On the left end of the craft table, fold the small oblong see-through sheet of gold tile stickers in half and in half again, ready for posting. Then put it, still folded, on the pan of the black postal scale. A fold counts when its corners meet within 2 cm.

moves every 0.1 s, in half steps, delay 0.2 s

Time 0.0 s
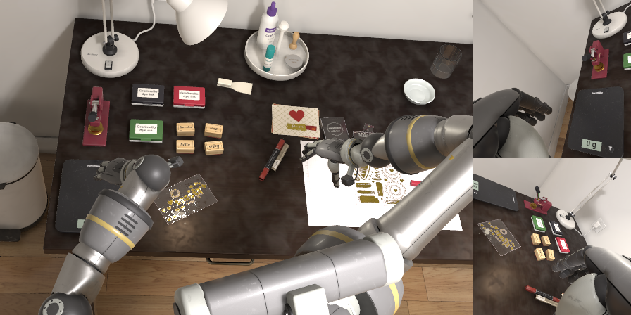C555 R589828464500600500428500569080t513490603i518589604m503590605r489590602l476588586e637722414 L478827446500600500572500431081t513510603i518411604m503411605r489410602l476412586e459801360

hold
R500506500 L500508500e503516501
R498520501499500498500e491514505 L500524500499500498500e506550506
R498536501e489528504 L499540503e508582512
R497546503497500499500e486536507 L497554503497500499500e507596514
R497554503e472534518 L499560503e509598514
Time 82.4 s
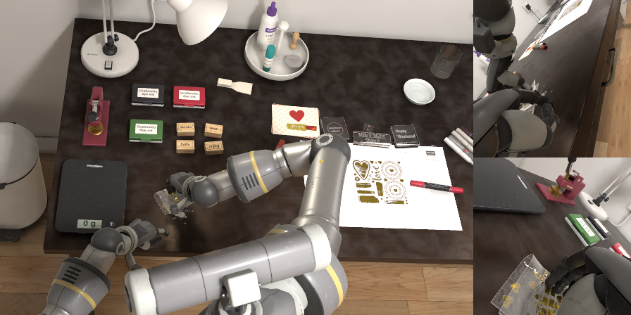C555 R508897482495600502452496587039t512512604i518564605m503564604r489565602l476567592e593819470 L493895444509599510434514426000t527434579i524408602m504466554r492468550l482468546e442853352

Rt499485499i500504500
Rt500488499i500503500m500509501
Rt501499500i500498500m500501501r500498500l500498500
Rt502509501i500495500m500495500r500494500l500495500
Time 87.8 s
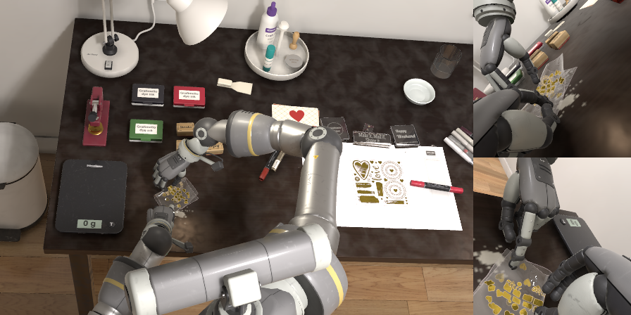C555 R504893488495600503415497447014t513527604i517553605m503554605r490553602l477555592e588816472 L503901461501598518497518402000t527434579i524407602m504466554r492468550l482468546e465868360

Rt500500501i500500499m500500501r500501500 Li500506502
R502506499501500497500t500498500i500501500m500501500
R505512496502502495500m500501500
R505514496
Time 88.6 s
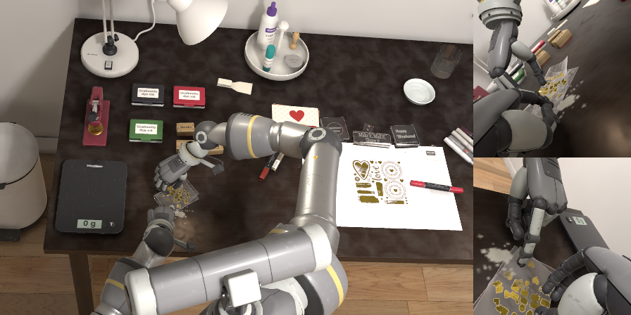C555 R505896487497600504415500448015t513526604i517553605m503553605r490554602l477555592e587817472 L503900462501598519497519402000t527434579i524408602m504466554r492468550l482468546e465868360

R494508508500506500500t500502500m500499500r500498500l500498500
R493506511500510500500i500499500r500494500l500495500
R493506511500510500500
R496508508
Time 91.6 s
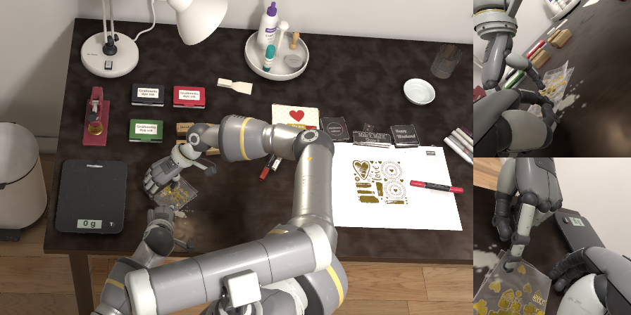C555 R499897486495600503415497447054t513507604i518578604m503569605r489569602l477572592e583819473 L503900461501598519497519402000t527434579i524408602m504466554r492468550l482468546e465868360

Rt497493500i500491501
hold
Rt497495500
Rt497493499i500499500
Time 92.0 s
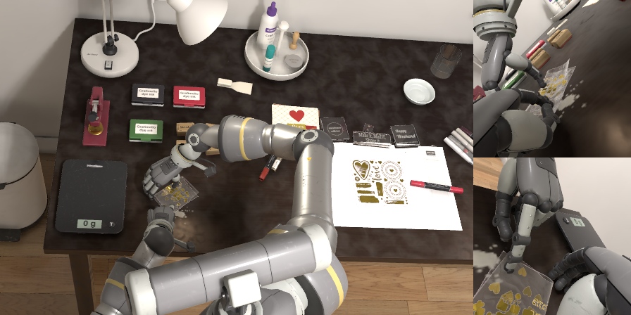C555 R499897486495600504415498447052t513505604i518571605m503569605r489570602l477572592e584819473 L503901461501598518497518402000t527434579i524407602m504466554r492468550l482468546e465868361

R503510503498500501500t499499500i500498500m500499500r500497500l500496500
R504506505495506504500t499501500r500494500l500494500
R504502505494510508500
R504496505495506510500t499501500m500499500
R504490505496500508500t500501500i499497500r500498500l500498500
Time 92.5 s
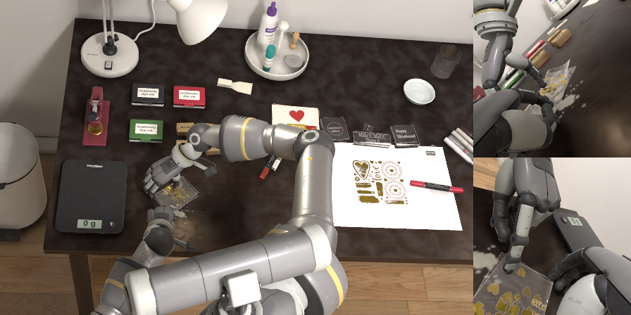C555 R500897487492600501413493451051t513506604i518571605m503569605r489564602l477566592e585820472 L503901462501598518497518402000t527434579i524407602m504466554r492468550l482468546e465868361

R504490505502490499500t500502500m500499500e496490501
R505492507509484495500m500499500 Li499507502
R505492509510480492500t500502500i500501500m500502500r500502500l500501500
R510496509508482493500t500501500m500503500r500508500l501506500
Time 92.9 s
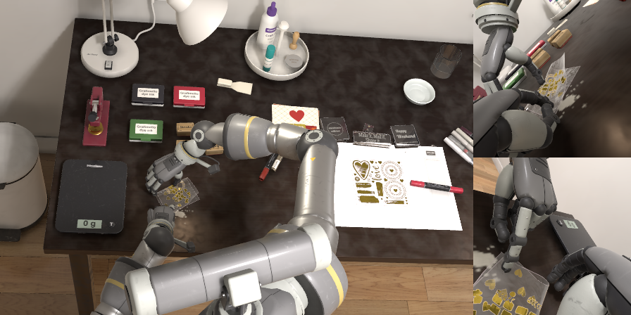C555 R501894488492600504417496444048t513507604i517568605m503568605r489563602l477565592e585818472 L503900462501598519497519402000t527434579i524409602m504466554r492468550l482468546e465868360

R515498518505492496500 Li500505501
R523502522
R519510517l500503500
R510516509 Li500504502
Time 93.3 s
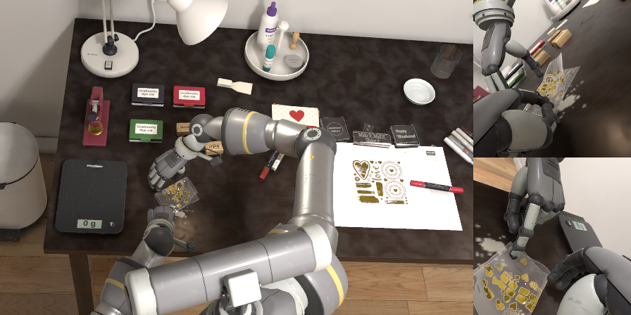C555 R505894492494600507421500439049t513508604i518570605m503570605r489571602l478571592e585818472 L503900462501598519497519402000t527434579i524409602m504466554r492468550l482468546e465868360

R501518504
R498518501
R498516501
R499514503i500501500 Li500503501
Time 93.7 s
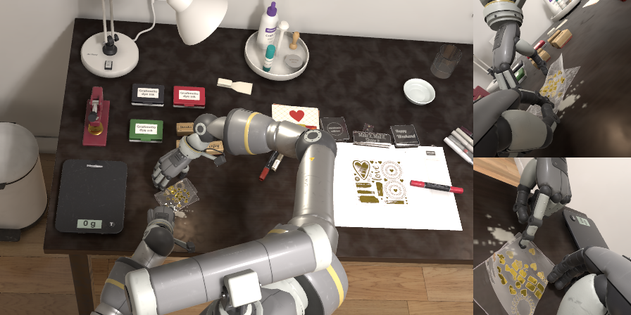C555 R505897493494600506421499439049t512508604i518570605m503571605r489571602l477573592e585819472 L503900462501598519497519402000t527434579i524409603m504466554r492468550l482468546e465868360

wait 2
Li500503501
hold
Rt500501501i500502501
Li500503501
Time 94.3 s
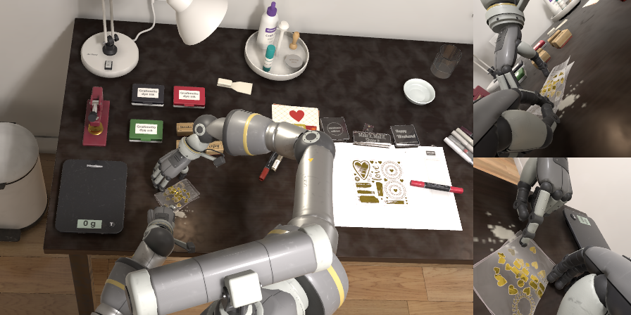C555 R505897493494600506421499439049t513508604i518570605m503571605r489571602l477573592e584820472 L503900461501598519497519402000t527434579i524408602m504466554r492468550l482468546e465868360

R500512500502500495500
R497508499508498487500i499502500
R497502499514500478500t500499500i499503500m500501500r500501500l500501500e479474507 Li500502501
R497502497518502472500i499504500
R497500497520504472500t500498499i500505500m500502500r500502500l500502500
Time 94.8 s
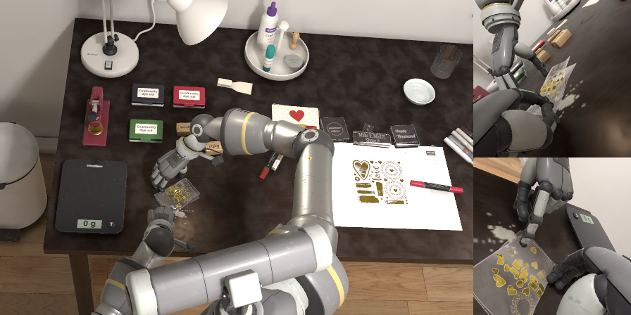C555 R505896492505599513421512439050t513508605i517570605m503571605r489571602l477573592e582817473 L503900461501598519497519402000t527434579i524408602m504466554r492468550l482468546e465868360

R499500498517510477500m500501500l500501500
R502502499512516481500t500498500i500506500m500502500r500502500l500501500 Li500502500
R504504499508522487500i500506500
R506506498504522494500
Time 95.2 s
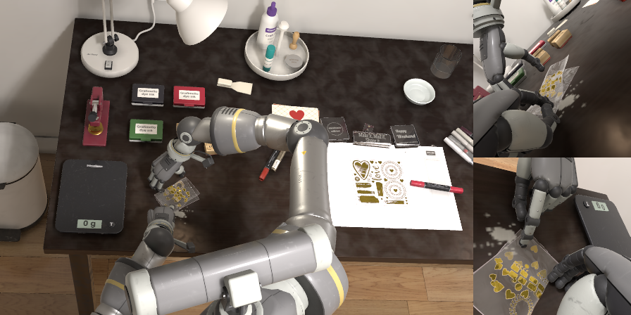C555 R505895492520596521420529447053t512506604i517572605m503572605r489573602l477575592e578811474 L503900461501598519497519402000t527434579i524408602m504466554r492468550l482468546e465868360

R504508499501514497500i500505500 Li500503501
R503508501i500505500 Li500504501
Li500503501
Li500504502
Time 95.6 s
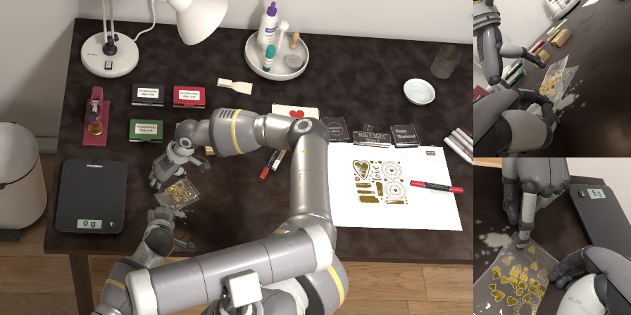C555 R505894491524595520416531455055t512505605i517573605m503573605r489574602l477575592e579810474 L503901461501598518497518402000t527434579i524408601m504466554r492468550l482468546e465868360

R503510501499500503500
R505512502494500513500
R508516504490498520500 Li500503501
R508516506487498524500
R506516506486498522500i501506500
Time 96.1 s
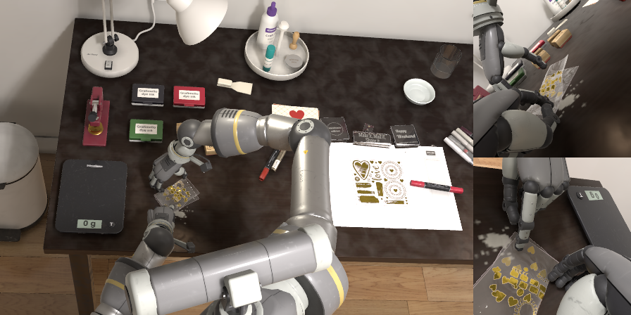C555 R506895492515598516414521454055t512505605i517573606m503573605r489574602l477575592e583813473 L503900461501598518497519402000t527434579i524408602m504466554r492468550l482468546e465868360

R504516505490496519500
R503516503491494516500i500502500r500498500l500499500
R503516503494496513500i500499500r500495500l500495500
R501514504496498508500
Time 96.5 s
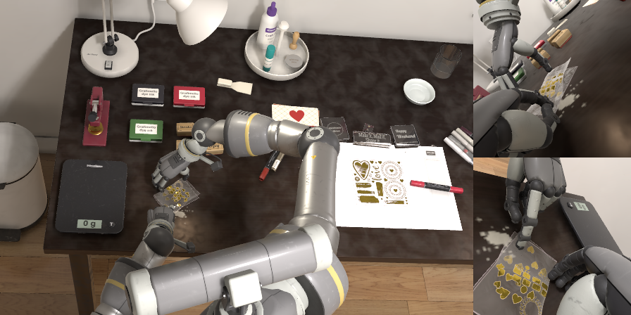C555 R506897492500600508413504451056t512505605i518575606m503573605r489574602l477575592e587818472 L503901461501598518497518402000t527434579i524408602m504466554r492468550l482468546e465868360

R501512502499498503500e496500501
hold
hold
hold
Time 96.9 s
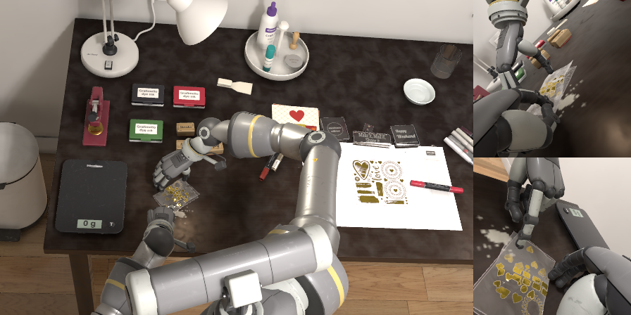C555 R506897492495600506414498449057t513505605i518574606m503573605r489569602l477570592e587818472 L503901461501598518497518402000t527434579i524408602m504466554r492468550l482468546e465868360

R503506501
R503498501497500499500t499500500m500501500r500502500l500503500
R502490499497498499500t499498500i500501500m500502500r500506500l500506500 Li500503502
R501482496497494499500t500497500i500502500m500503500r500508500
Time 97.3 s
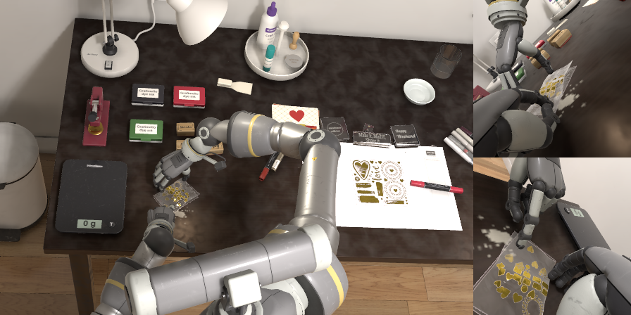C555 R506897493496600505414499449056t513505605i518574606m503574605r489570602l477572592e587818472 L503901461501598518497519402000t527434579i524408602m504466554r492468550l482468546e465868360

R500480489495488498500
R498484484492484494500l500503499 Li499503501
R498492482492482494500
R500498481492484494500
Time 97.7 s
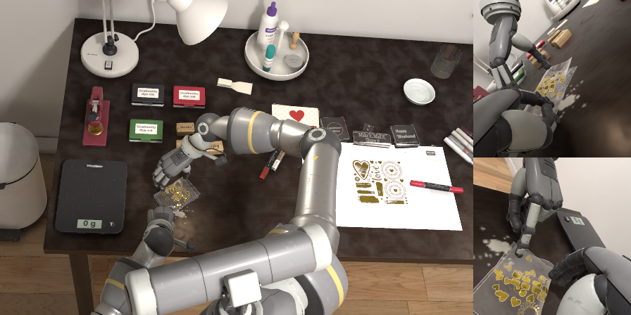C555 R506893490498600501418499442061t513502605i518576606m503576605r489577602l477576591e586817472 L503900461501598519497519402000t527434579i524408603m504466554r492468550l482468546e465868360

R501502485494488496500
R499504490497490497500 Li500502501
hold
Li500501500
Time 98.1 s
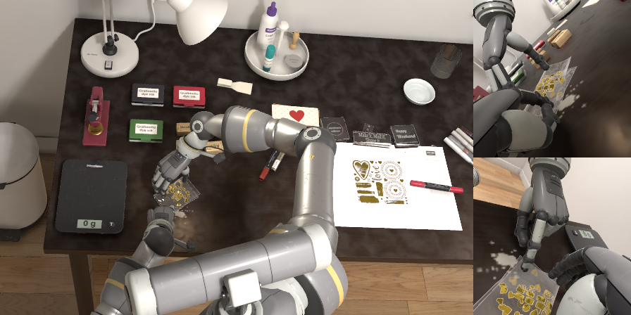C555 R506892487501600497425499434061t513502605i518576606m503576605r489577602l477578591e584817473 L503900461501598519497519402000t527434579i524408602m504466554r492468550l482468546e465868360

Li499503500
hold
R500502500 Li499503501
hold
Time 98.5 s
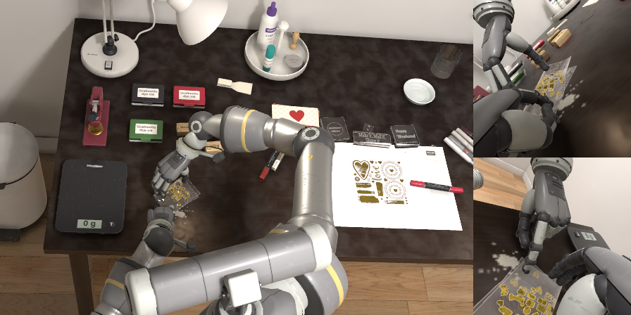C555 R506893486501600497425499434061t513502605i518576606m503576605r489577602l477578591e583817473 L503901461501598518497518402000t527434579i524407601m504466554r492468550l482468546e465868360

Li499504502
R500504500
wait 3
R501510502499502498500 Li500504502
R503520503499506498500
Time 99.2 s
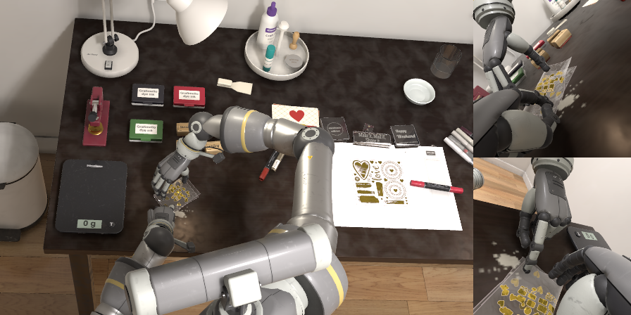C555 R506893486501600497425499434061t513502605i518576606m503576605r489577602l477578591e583818473 L503901461501598518497518402000t527434579i524407602m504466554r492468550l482468546e465868360

R501524502 Li500505502
R501520502
R500516500 Li499504501
R500514500 L499506498
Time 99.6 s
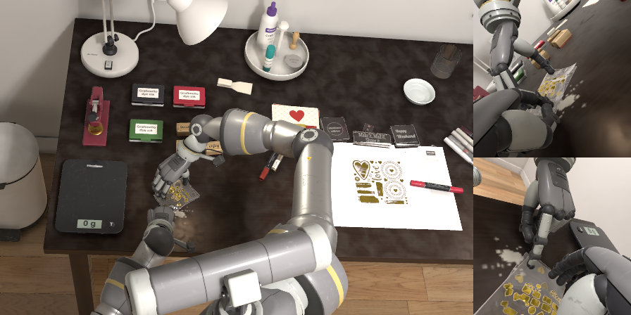C555 R506897487502600496423499436061t513502605i518576606m503576605r489577602l477578591e583819473 L503900462501598519497519402000t527434579i524408602m504466554r492468550l482468546e465868360

R501516502 L499500498
R503518501 L499492498
Rt499501500 L495482491498502501500i500505501
Rm499502501 L491474482i501500500
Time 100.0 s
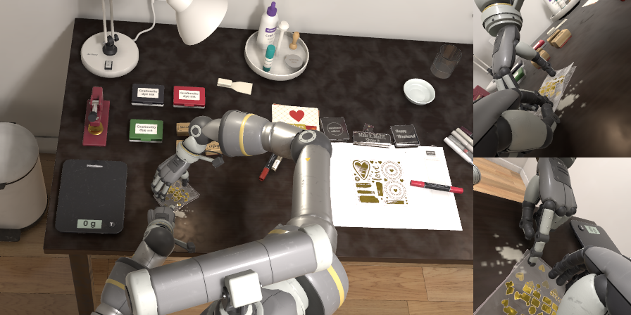C555 R506897487501600497423499436062t514501605i518576606m504576605r489577602l477578591e582820472 L503900461501598518497518402000t527434579i524409602m504466554r492468550l482468546e465868360

Rt498502500 L485470465500504500500i501497499
L480472450500506500500
Rm499502501 L477478434500508500500i500498499e450494448
Rt498502500 L473484425498510501500
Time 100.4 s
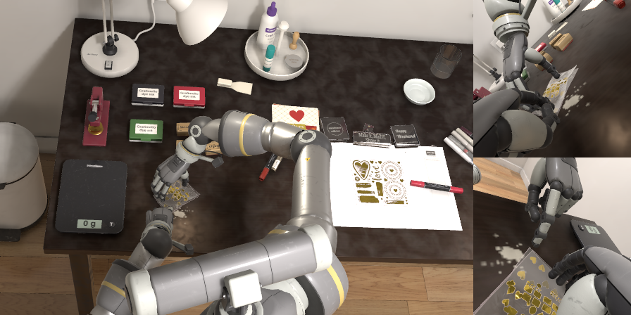C555 R506897487501600497423499436062t513501604i518576606m504576605r489577602l477578591e582820473 L501894455501598518495518402000t527434579i524409602m504466554r492468550l482468546e459867355

Rm499503501 L473490425498510501500
Rm498503502 L476496432500508500500
Rt498503501 L481500445499506498500
L485500463499506498500
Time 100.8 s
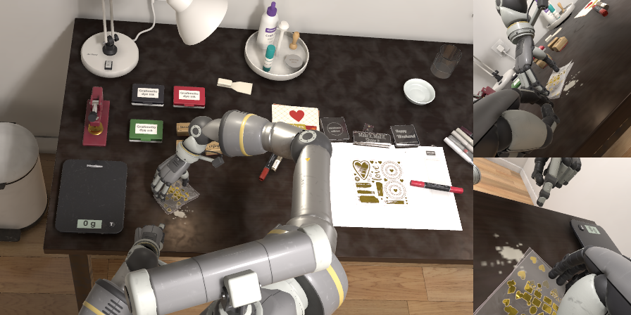C555 R506897487501600497423499436062t513501604i518576606m504576605r489577602l477578591e582820473 L495891438502598517488517402000t527434579i524408602m504466554r492468550l482468546e449866340

L492500484
Rt498503500 L497502497
Rt498502500i500501500m499501501r500499500l500499500
Rt499505500i500498500m500499500r500496500l500496501
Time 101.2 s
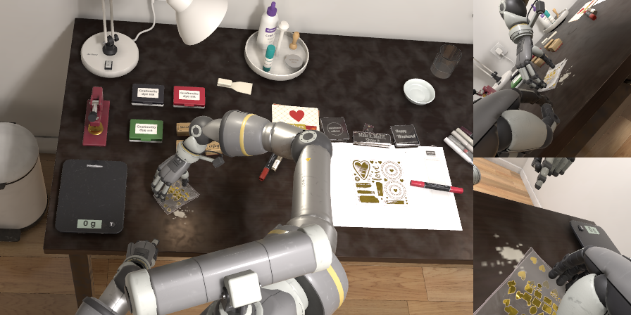C555 R506897487501600497423499436062t513502605i518576606m503576605r489577602l477578591e583820473 L493891431503598518485518403000t527434579i524408602m504466554r492468550l482468546e446865334

Rt500510500i500495500m500497500r500494500l500495501
Rm500497500
Rt500508500i500498500r500496500l500497500 L499502504
Rt499506500m500496500l500497500 L498502505
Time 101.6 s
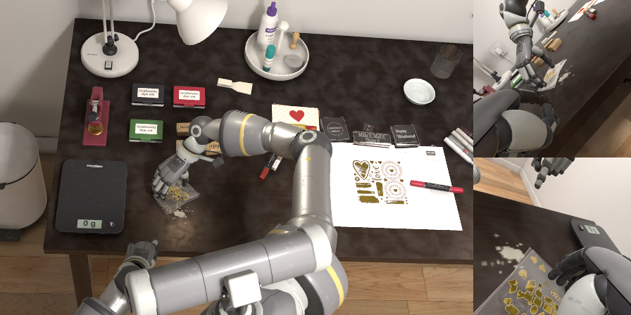C555 R506897487501600497423499436059t513502604i518573606m504576605r489572602l477573592e582820473 L493891431503598517485518403000t527434579i524408602m504466554r492468550l482468546e446865335

Rt499505501
Rt499504501m500497501r500499500
Ri500501500
Rt499504500
Rt499507500i500499500m500497500
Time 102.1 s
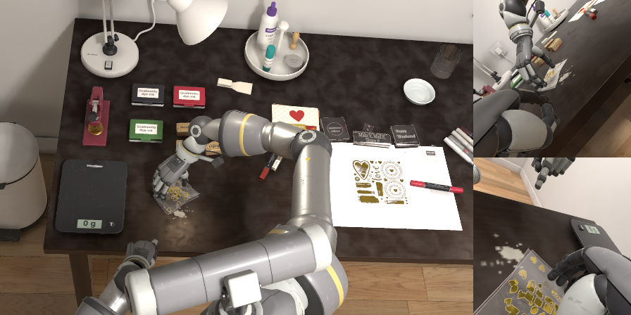C555 R506897487501600497423499436060t513502605i518574606m504575605r489569602l477570592e582820473 L493891431503598517485518403000t527434579i524408602m504466554r492468550l482468546e446865335

Rt500512500i500496500m500495500
Rt500515500i500495500
hold
Rm499495500r500499500l500499500
Rt500513499i500496500m499494500r500497500l500498500
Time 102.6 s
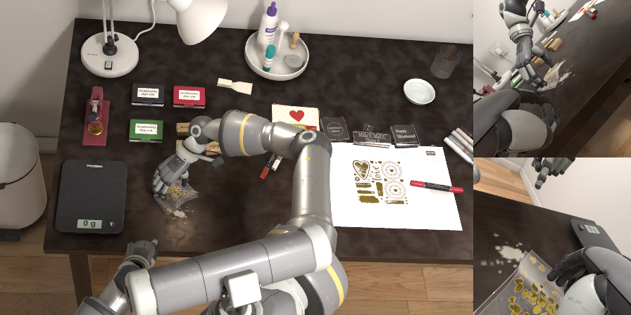C555 R506897487502600497423499436053t514505605i518570606m504573605r489569602l477570592e582820473 L493891431503598517485518403000t527434579i524408602m504466554r492468550l482468546e446865335

Rt500513499i500496500m500494500l500497500
Ri500496499m500494500r501496500l500497500
Rt499508500i500497500m500494500r501495500l500496500
Rt499505500m500494500l500496500
